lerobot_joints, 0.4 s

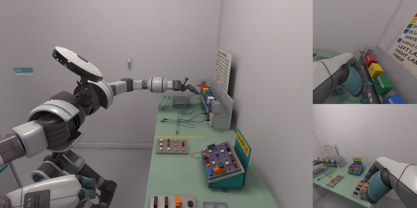R joints 118 117 -68 110 148 -73 -5, 398 -534 407, -6 70 -71, 97 21 13, 13, tips 22 34 153, 23 81 155, 8 54 93. L joints 51 80 -21 87 25 -52 136, 773 844 177, 82 6 -56, 8 -100 0, 0, tips 21 -44 153, 24 -72 155, 9 -56 78. Torso joints 391. Base. Camera 653 -847 786, -15 91 -40, 99 14 -4
{"right_j1.pos": 118.5, "right_j2.pos": 117.5, "right_j3.pos": -68.4, "right_j4.pos": 110.3, "right_j5.pos": 148.5, "right_j6.pos": -73.0, "right_j7.pos": -4.5, "right_grip.pos": 11, "right_thumb_x.pos": 21.6, "right_thumb_y.pos": 34.5, "right_thumb_z.pos": 153.3, "right_index_x.pos": 23.3, "right_index_y.pos": 81.4, "right_index_z.pos": 154.7, "right_middle_x.pos": 8.5, "right_middle_y.pos": 54.3, "right_middle_z.pos": 92.9, "left_j1.pos": 51.3, "left_j2.pos": 80.1, "left_j3.pos": -21.1, "left_j4.pos": 86.8, "left_j5.pos": 25.0, "left_j6.pos": -52.5, "left_j7.pos": 135.9, "left_grip.pos": 0, "left_thumb_x.pos": 20.8, "left_thumb_y.pos": -44.3, "left_thumb_z.pos": 152.5, "left_index_x.pos": 24.2, "left_index_y.pos": -71.9, "left_index_z.pos": 154.6, "left_middle_x.pos": 8.6, "left_middle_y.pos": -56.0, "left_middle_z.pos": 78.0, "t1.pos": 391.4, "forward.pos": 0.0, "left.pos": 0.0, "turn_left.pos": 0.0}

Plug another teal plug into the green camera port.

{"right_j1.pos": 118.5, "right_j2.pos": 117.5, "right_j3.pos": -68.4, "right_j4.pos": 110.3, "right_j5.pos": 148.5, "right_j6.pos": -73.0, "right_j7.pos": -4.5, "right_grip.pos": 11, "right_thumb_x.pos": 21.7, "right_thumb_y.pos": 34.4, "right_thumb_z.pos": 153.3, "right_index_x.pos": 23.2, "right_index_y.pos": 81.5, "right_index_z.pos": 154.7, "right_middle_x.pos": 8.4, "right_middle_y.pos": 54.4, "right_middle_z.pos": 92.8, "left_j1.pos": 51.2, "left_j2.pos": 80.0, "left_j3.pos": -21.0, "left_j4.pos": 86.9, "left_j5.pos": 24.5, "left_j6.pos": -52.6, "left_j7.pos": 136.3, "left_grip.pos": 0, "left_thumb_x.pos": 22.8, "left_thumb_y.pos": -49.7, "left_thumb_z.pos": 151.5, "left_index_x.pos": 25.2, "left_index_y.pos": -66.3, "left_index_z.pos": 152.6, "left_middle_x.pos": 8.6, "left_middle_y.pos": -56.0, "left_middle_z.pos": 79.0, "t1.pos": 391.4, "forward.pos": 0.0, "left.pos": 0.1, "turn_left.pos": 0.0}
